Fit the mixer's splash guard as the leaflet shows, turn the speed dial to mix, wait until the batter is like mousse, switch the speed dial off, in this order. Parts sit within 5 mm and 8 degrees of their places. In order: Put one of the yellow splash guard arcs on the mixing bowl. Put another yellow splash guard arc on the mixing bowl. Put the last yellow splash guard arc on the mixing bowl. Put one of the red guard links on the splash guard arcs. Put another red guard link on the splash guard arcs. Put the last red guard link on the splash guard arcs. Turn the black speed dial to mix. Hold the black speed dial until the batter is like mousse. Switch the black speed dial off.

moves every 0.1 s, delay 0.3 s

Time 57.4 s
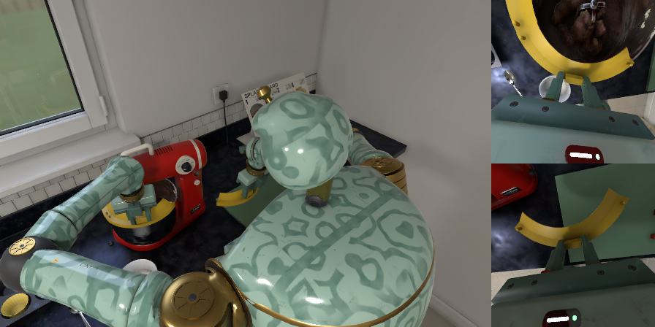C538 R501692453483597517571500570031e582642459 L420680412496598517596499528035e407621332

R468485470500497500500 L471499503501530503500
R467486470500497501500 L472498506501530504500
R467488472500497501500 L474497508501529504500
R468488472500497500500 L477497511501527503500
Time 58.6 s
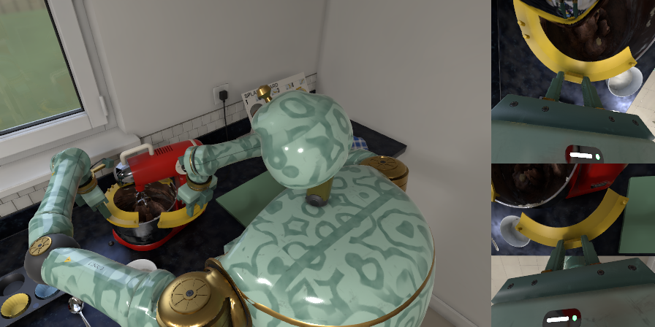C538 R460677418481597514562500578031e532632449 L393679421508598519566509426035e411628340

R479498495500497501500 L496500509500510501500
R482500500500497500500 L497500507500508501500
R485502502500497500500 L498500505500506500500
R492501502 L499500503500504500500
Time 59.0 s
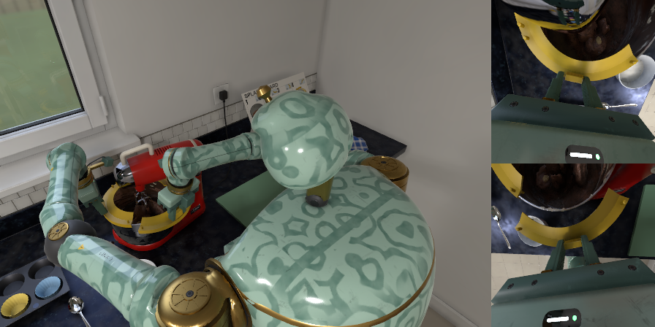C538 R448674412481597513559501581031e522630441 L390679425511598517551509414035e415627348

R498500501 L500500502
L501499501500501501500
hold
hold
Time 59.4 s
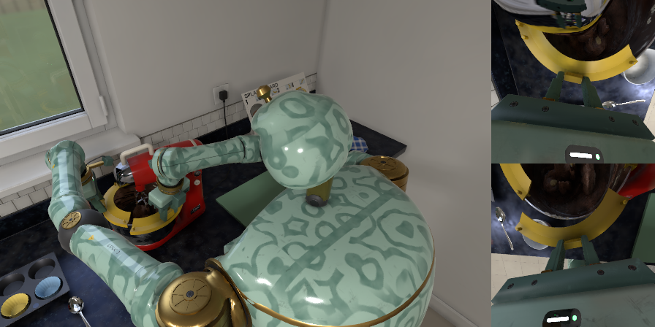C538 R443674412481597513556501583031e518631437 L389679427512598516543509410035e419626355

hold
R498500505 L500499500500500500509
R495501510500501500500
R492502513500502501500
R491503515501502501500
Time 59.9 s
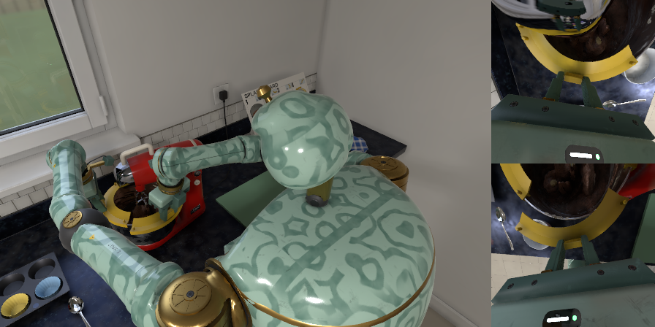C538 R443675412480597513556501583031e518631437 L389679427512598516543510410035e419626355

R492502514
R495500512
R497500509
R498502506
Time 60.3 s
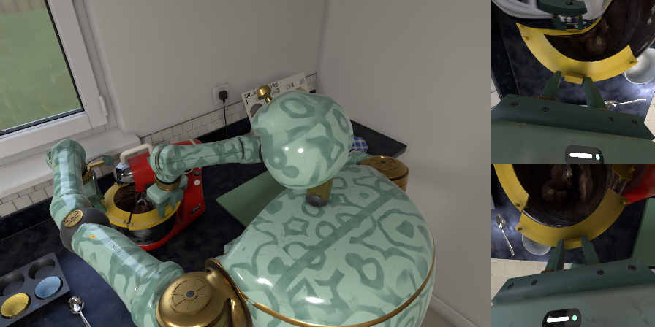C538 R440676418480597513558501581031e518632436 L389679427512598516543510410044e420626355

hold
R500500500 L501500499
hold
hold
